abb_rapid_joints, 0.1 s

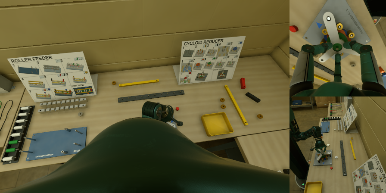R joints 13 -10 132 -33 -96 -134, 312 -116 85, 0 0 -100, -34 94 0, 35, tips 0 -25 150, 23 13 151, -22 13 151. Torso joints 716. Base. Camera 95 -5 792, 48 -4 -88, -8 -100 0
MoveAbsJ [13.5,-10.4,132.1,-32.7,-95.9,-134.1], vmax, fine, tool0;
g_MoveTo 34.9;
Set_thumb [0.0,-25.3,150.4];
Set_index [22.7,13.1,151.3];
Set_middle [-22.2,12.8,151.0];
Set_torso [715.6];
Set_base [0.0,0.0,0.0];

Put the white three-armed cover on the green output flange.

MoveAbsJ [13.5,-10.8,131.2,-32.7,-94.8,-133.4], vmax, fine, tool0;
g_MoveTo 19.7;
Set_thumb [0.0,-11.8,144.6];
Set_index [0.6,0.1,139.3];
Set_middle [-0.1,-0.3,138.8];
Set_base [0.1,0.0,0.0];
